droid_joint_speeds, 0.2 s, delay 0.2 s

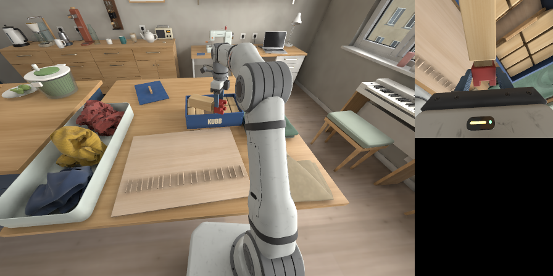R joints -12 34 68 -1 79 -56, 669 127 1052, -2 -2 -100, 93 -38 -1, 55. Torso joints 432. Base. Head 3 46. Camera 5 154 1465, 70 3 -72, 5 -100 0

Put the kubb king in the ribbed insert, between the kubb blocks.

[-0.05, 0.34, -0.56, 0.01, 0.24, 1.27, 0.59, 0.000, 0.000, 0.000, 0.00, 0.00, 0.00]
